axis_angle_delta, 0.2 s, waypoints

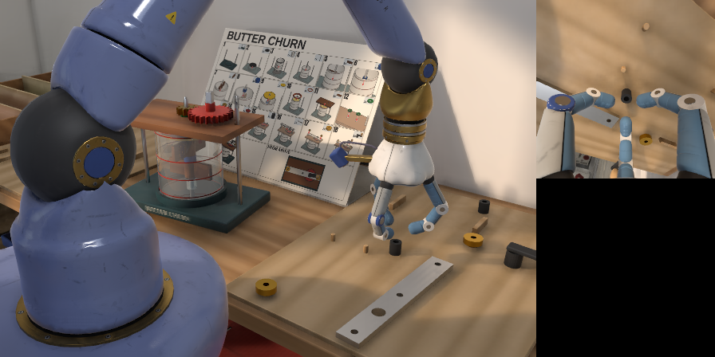R 503 -118 46, 0 0 -100, 100 -3 0, 34, tips 0 -25 132, 22 13 133, -22 13 133. Base. Camera -228 -477 475, 71 59 -39, 64 -77 -1

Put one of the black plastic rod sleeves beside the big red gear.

position: 0.0 0.0 -0.3; rotation: -0.28 -0.96 0.09 0.1; gripper: 3.4; index: 0.0 0.0 0.0; middle: 0.0 0.0 0.0
